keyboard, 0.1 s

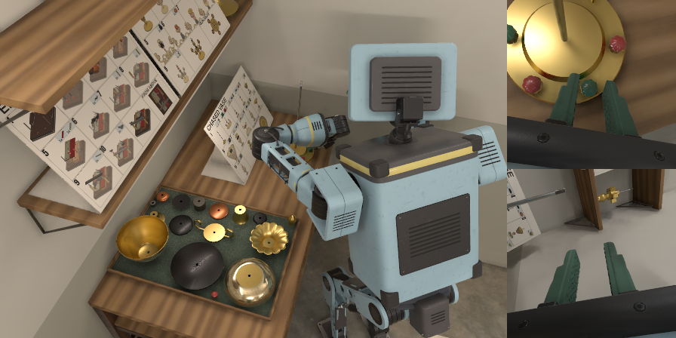R 355 933 1246, -87 -34 37, 31 -94 -13, 29. L 234 1227 1251, -38 84 38, 71 0 71, 27. Base. Camera 1274, -1 74 67, 100 1 0

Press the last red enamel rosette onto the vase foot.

L> a1 r13 s4 e1
